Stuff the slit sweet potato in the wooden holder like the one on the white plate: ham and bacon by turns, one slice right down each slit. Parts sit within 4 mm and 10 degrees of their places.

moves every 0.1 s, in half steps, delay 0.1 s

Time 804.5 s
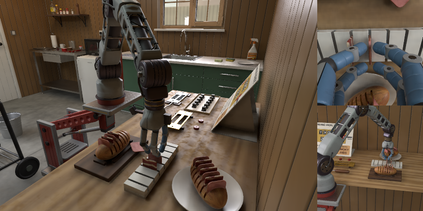C522 R497595383500600500545500589008t518488647i518512647m482512647r482488647e462481455

R500512500
R500512500
R500512500
R500512500
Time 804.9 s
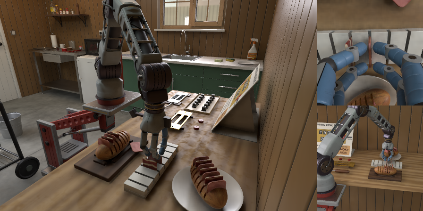C522 R497598383500600500545500589008t518488647i518512647m482512647r482488647e462482454

R500510500
R500506500
hold
hold
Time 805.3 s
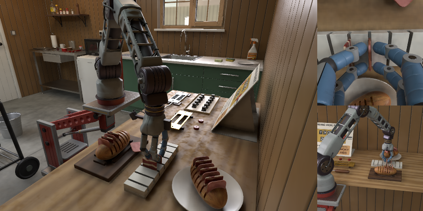C522 R497600383500600500545500589008t518488647i518512647m482512647r482488647e463483453

Rt500502500i500498500m500498500r500502500
R500502500t500506500i500495500m500495500r500505500
Ri500495500
Rt500506500i500495500m500495500r500505500
Rt500502499i500497499m500497499r500502499
Rt500506497i500492496m500492496r500507497
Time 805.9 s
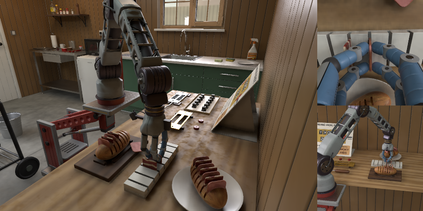C522 R497600383500600500545500589001t518492648i518510647m482509647r482491647e463483453

Rt500508495i500488494m500489494r500510495
Rt500508496i500489495m500490495
Rm500491496
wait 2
R500498500
R502494499
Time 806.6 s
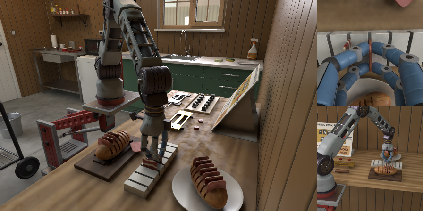C522 R497600383500600500545500589000t518493647i518508647m482508646r482492646e463483453

R502488499
R502484501
R501482502
R501478502
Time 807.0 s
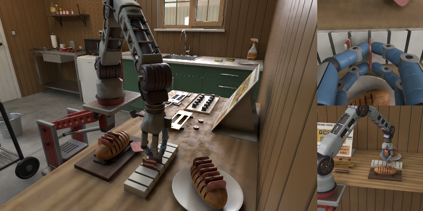C522 R497597383500600500545500589000t518493647i518508647m482508646r482492646e463482454

R500474500
R500468500
R498464501
R498458501
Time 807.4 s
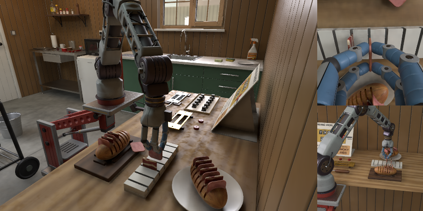C522 R497591383500600500545500589000t518493647i518508647m482508646r482492646e462480456

R498456499
R494452502
R487454506
R479458513
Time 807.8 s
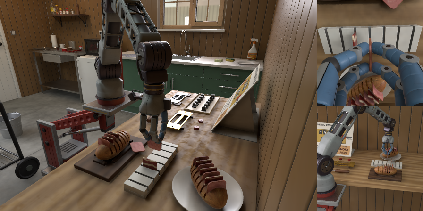C522 R496582384500600500545500589000t518493647i518508647m482508646r482492646e460477459

R470470517
R463478523
R462488526
R460492526
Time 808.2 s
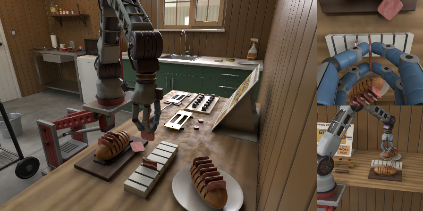C522 R490576388500600500545500589000t518493647i518508647m482508646r482492646e456471464

R458498527
R456500528
R457500525
R459500523
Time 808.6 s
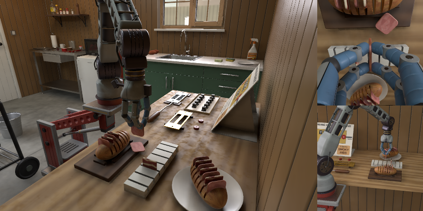C522 R481576393500600500545500589000t518493647i518508647m482508646r482492646e451467469

R460500526
R458500529
R458498529
R458498527
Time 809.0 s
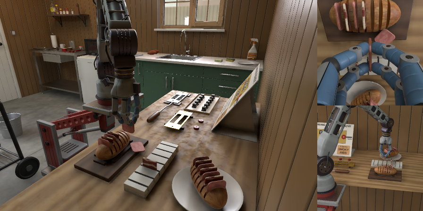C522 R472576399500600500545500589000t518493647i518508647m482508646r482492646e446463473

R461500524
R465502523
R471502521
R472506519
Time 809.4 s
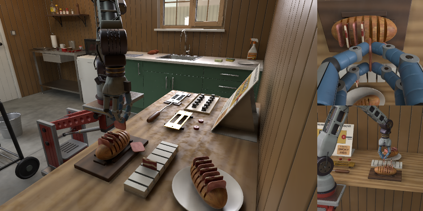C522 R465576404500600500545500589000t518493647i518508647m482508646r482492646e442460478

R481514514
R488520508
R495520504
R498516501
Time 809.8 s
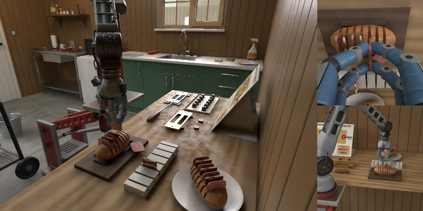C522 R461579406500600500545500589000t518493647i518508647m482508646r482492646e441459479

R500510500
R499508498
hold
R500502500
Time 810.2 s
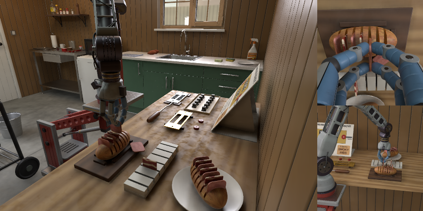C522 R461581406500600500545500589000t518493647i518508647m482508646r482492646e441460478

hold
hold
R500502500
hold
R500504500
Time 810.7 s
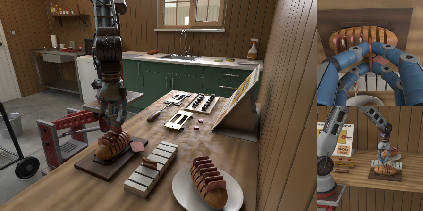C522 R461581406500600500545500589000t518493647i518508647m482508646r482492646e441460478

R500506500
R500508500
R500508500
R498508501
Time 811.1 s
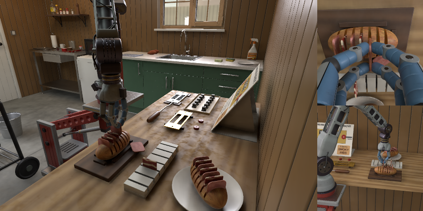C522 R461582406500600500545500589000t518493647i518508647m482508646r482492646e441460477

R498508501
R500510500
R500510500
R500510500
